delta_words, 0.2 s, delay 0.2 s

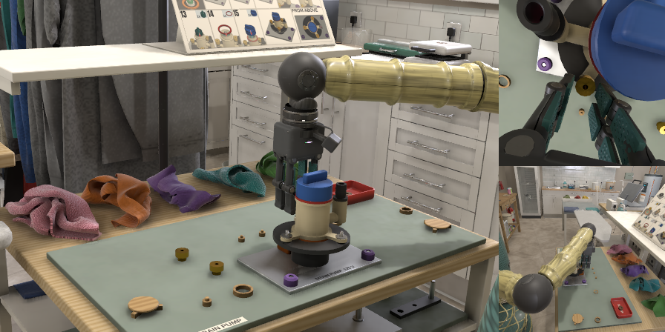R 100 425 1165, 0 100 0, -83 0 -56, 32. Camera 533, 1 30 95, 100 -3 0

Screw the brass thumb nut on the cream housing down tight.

R left 6 near 7 ccw 30 close 16
